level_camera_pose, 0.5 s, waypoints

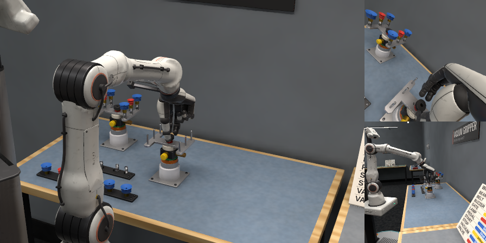R -31 742 1576, 0 100 -1, 25 1 97, 34, tips 21 38 177, 33 94 178, 9 94 178, -14 57 94, -30 55 85. Camera 917, 1 41 91, 100 -1 0
R492685644500600499525501597034t500500500i500500500m500500500r500500500l500500500

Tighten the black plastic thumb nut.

R492685644500600499474500597035m499500499
